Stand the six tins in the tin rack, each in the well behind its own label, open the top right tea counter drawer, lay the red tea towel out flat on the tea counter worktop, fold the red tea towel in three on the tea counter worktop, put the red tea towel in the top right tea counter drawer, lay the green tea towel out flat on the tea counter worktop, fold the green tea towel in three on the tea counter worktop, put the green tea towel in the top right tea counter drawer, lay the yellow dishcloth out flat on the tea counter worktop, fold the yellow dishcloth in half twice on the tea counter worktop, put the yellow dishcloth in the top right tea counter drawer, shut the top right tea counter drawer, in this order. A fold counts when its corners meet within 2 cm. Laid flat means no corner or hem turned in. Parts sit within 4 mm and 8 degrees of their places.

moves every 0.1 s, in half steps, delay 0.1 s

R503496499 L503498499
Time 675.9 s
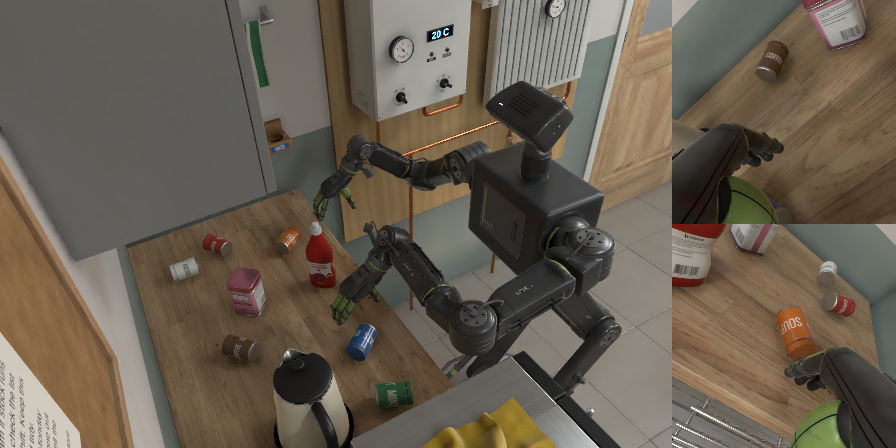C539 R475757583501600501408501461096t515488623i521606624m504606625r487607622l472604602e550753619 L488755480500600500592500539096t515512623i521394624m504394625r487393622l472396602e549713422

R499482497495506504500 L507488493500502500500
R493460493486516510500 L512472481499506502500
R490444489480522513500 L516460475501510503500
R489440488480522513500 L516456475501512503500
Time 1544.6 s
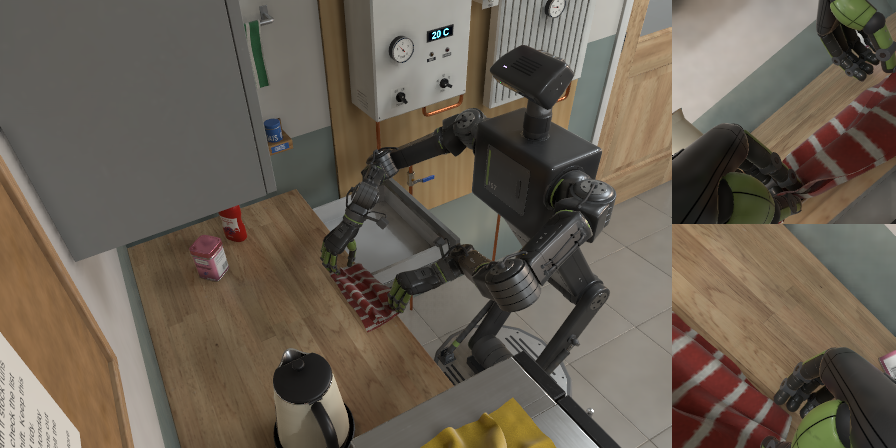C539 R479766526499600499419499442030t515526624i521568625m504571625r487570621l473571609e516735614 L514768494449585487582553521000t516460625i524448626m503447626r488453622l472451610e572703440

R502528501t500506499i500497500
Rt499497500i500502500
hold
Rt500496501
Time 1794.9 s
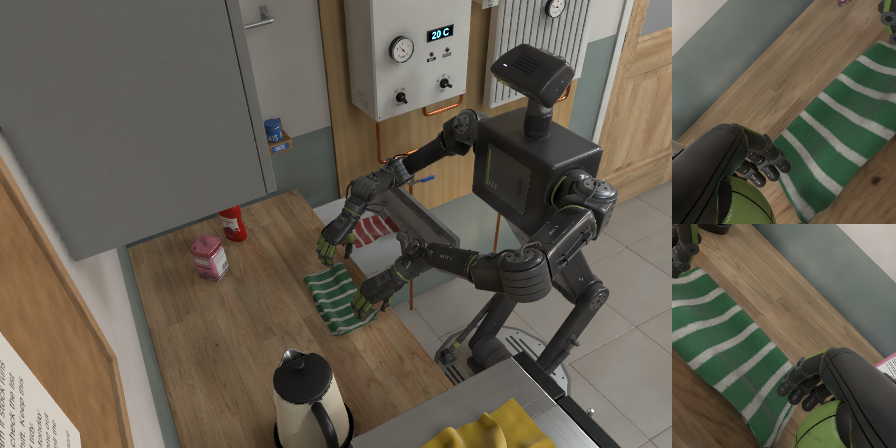C539 R476763535488599490426485434050t515515625i521579625m504579625r487580622l472582609e528746620 L498762485485599497597516519049t515485624i521421626m504421625r487420622l472418609e576690436

R503458499 L503460499
R503466499 L502468501
L503488499
hold
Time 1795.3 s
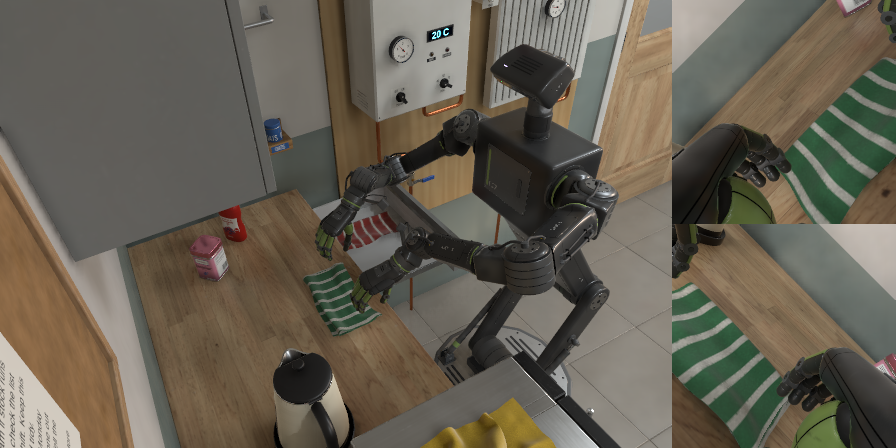C539 R476756535488599490426485434050t515515625i521579625m504579625r487580622l472582609e525745619 L498755486485599497597516519049t515485624i521421626m504421625r487420622l472418609e577686436

hold
R504500500 L501504503501498498500t500497500i500501500r500503500l500503500
R505502503499500502500 L498510503501496494500t500492499i500503499m500502499r500506500l500506500
R507504504 L498514503501494494500t500495500i500505500m500505500r500505500l500505500
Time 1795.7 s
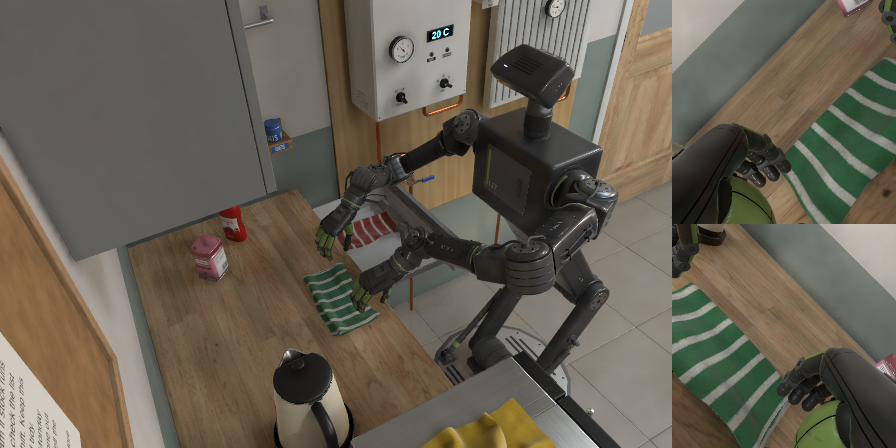C539 R476757535488599490426485434050t515515625i521579625m504579625r487580622l472582609e526745620 L498756486486599497597514520047t515484624i521421626m504421625r487422622l472420609e576687437

R507504504497500501500 L498514503501494494500t500495500i500503500m500502500r500504500l500504500
R508504503 L499514502501494494500t501488498i500506499m500503499r500503500l500503500
R506502501499500502500 L499514502503494495500t500497500i500505500m500505500r500506500l500506500
R506502501 L500516500502496497500t499499500
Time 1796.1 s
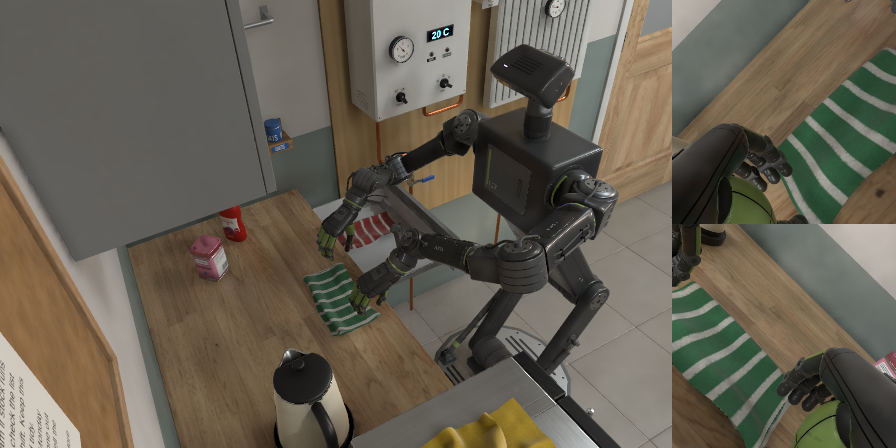C539 R477758535488599489426483435050t515515625i521579625m504579625r487580622l472582609e527746621 L497760486491600498596509525031t516473623i521428625m504425625r487427622l472426609e574689439

R507504504499500502500 L500518500500496496500t499500501i500503501m500504501r500505500l500504500
R507504504498500503500 L500518500500496496500i500504500m500505500
R507502504 L502516501500496496500t500499500i500502500m500501500
R506502501 L503516499t501489497i500507498m500504499
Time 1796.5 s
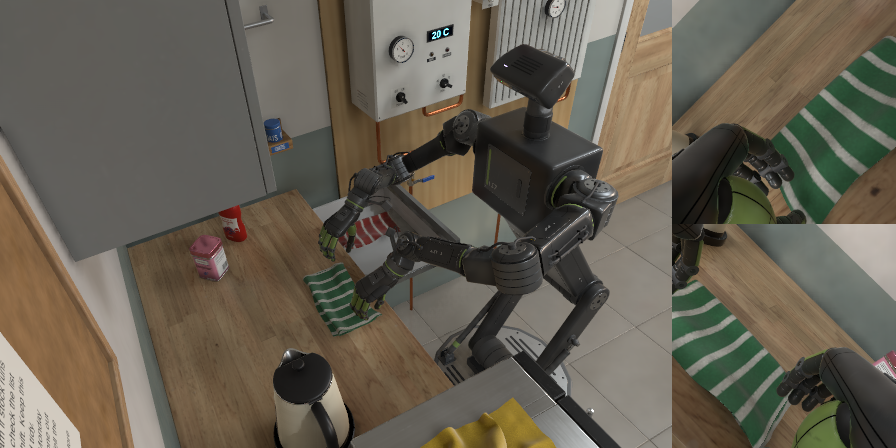C539 R478759536486598488427481435050t515515625i521579625m504579625r487580622l472582609e529747623 L496764486495600499596506528026t515473624i521432625m504432625r487433622l472431609e572691440

R506502501497500501500 L503518499t500496499i500503499m500501499
R508504503 L503520499t501489497i500506499m500504499e494508506
R508502503499500502500 L503520499t500506502i500496501m500499501
Lt500499500i500500501m500501500
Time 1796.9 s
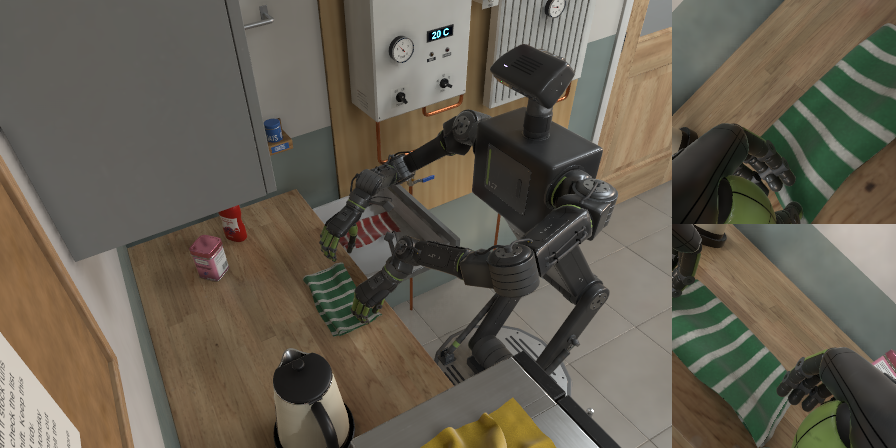C539 R479760537485598486427480435050t515515625i521579625m504579625r487580622l472582609e530747624 L496768486495600498596505529013t516464622i521438624m504434624r487433622l472431609e571693441

R503500499 Lt499508502i500497501m500499501
Li500498501
L503500499
Li501498500
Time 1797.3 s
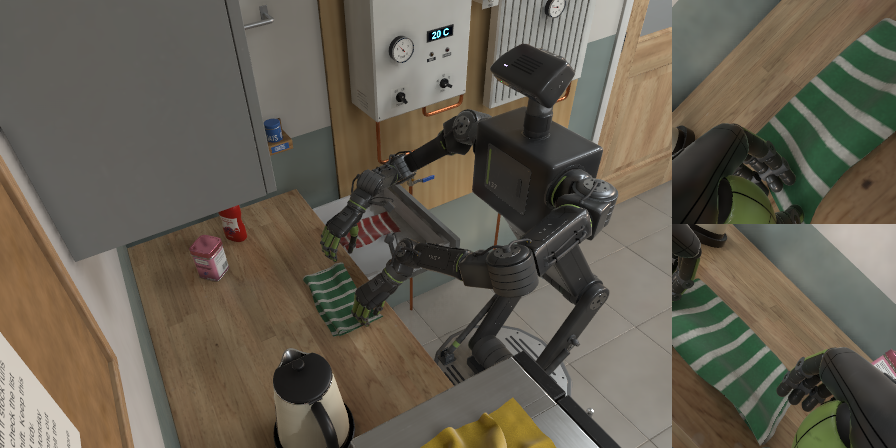C539 R479761537485598486427480435050t515515625i521579625m504579625r487580622l472582609e530747625 L496769487495600498596505528022t515471624i521435626m504434625r487433622l472431609e571693441

Lt500503501i501498500
L504502498500500504500
L506504499499500509500i500498500
hold
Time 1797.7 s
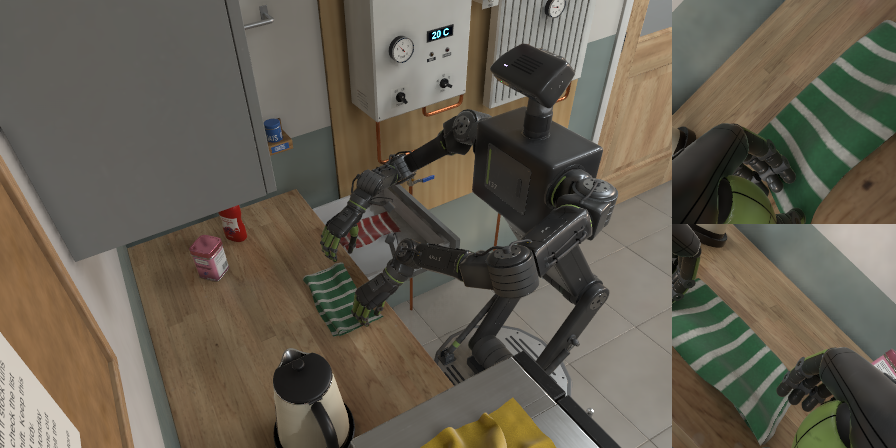C539 R479761537485598486427480435050t515515625i521579625m504579625r487580622l472582609e530747624 L496769486492600498596508528023t515472624i522433625m504434625r487433622l472431609e572694441

Lt500501500r500504500l500504500
L501504498501500498500t501494498i499504499m500502499r500506500l500506500
L498504499500500496500t501486496i499508498m500504498
Lt502478493i499512497m500506498
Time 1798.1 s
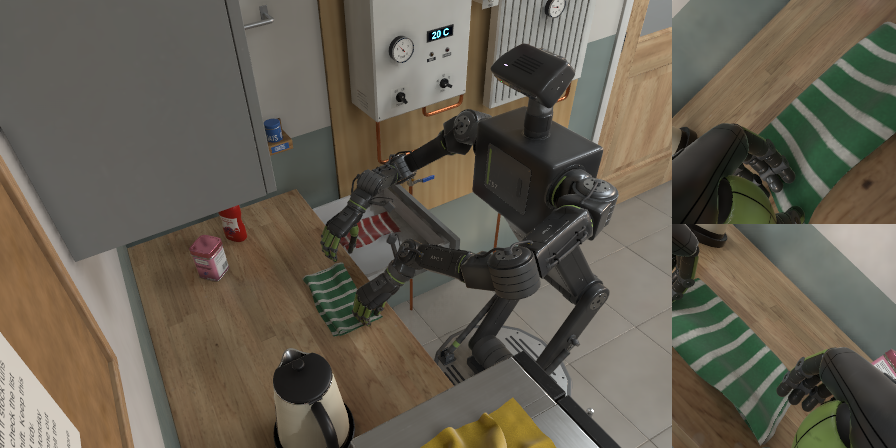C539 R479761537485598486427480435050t515515625i521579625m504579625r487580622l472582609e530747624 L496770486493600498596507529015t516466623i521436624m504436624r487439622l472436609e571694441

L499500497t502478492i500512497m500506499
L501500498m500505499l500501500
L501498498i500507498m500505499r500502500l500503500
Lt501494498r500503500l500504500
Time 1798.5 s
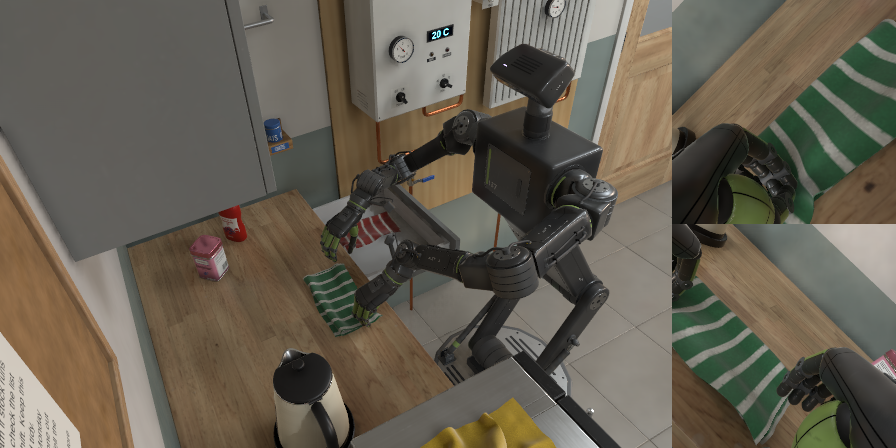C539 R479761537485598486427480435050t515515625i521579625m504579625r487580622l472582609e530747624 L496770486493600498596507529000t516451618i521443623m504442623r487440622l472438609e571694441

Lt499517506i500495502m500496503r500498500l500498500
Li500494503
Li500494503
Lt499508502i500495502m500496502
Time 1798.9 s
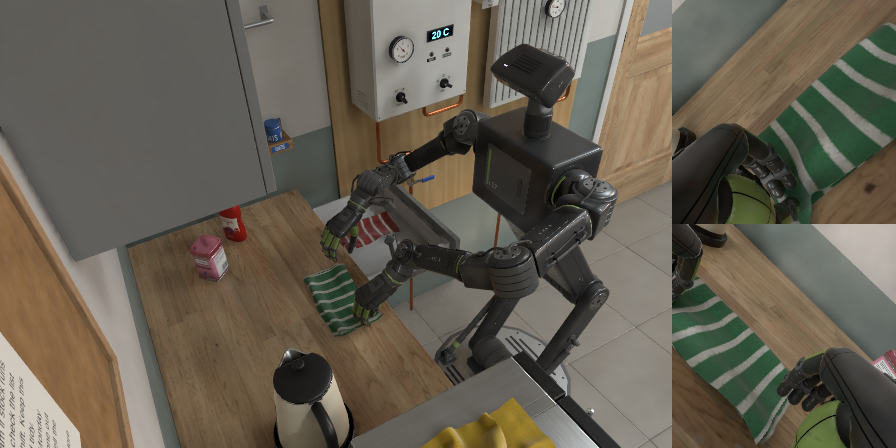C539 R479760537485598486427480435050t515515625i521579625m504579625r487580622l472582609e530747624 L496769486493600498596507529009t515463623i521439626m504440625r487438622l472436609e571694441

Lt500507502m500496501
Lt500508502
Lt500508502m500497501
Lt500508502
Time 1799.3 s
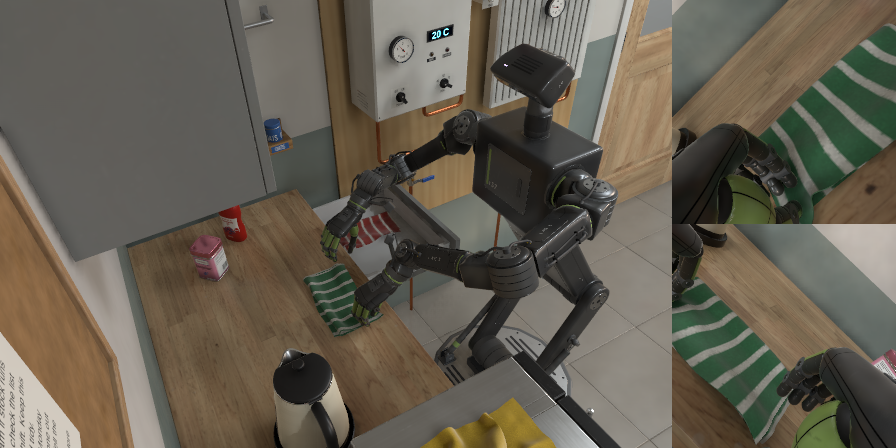C539 R479761537485598486427480435050t515515625i521579625m504579625r487580622l472582609e530747624 L495769486493600498596507529013t515466624i521438626m504437626r487438622l472436609e571694441

Lt500508502i501497500
Lt500508502
Lt500508501
Li500501499m500499500
Li499503499m499500500
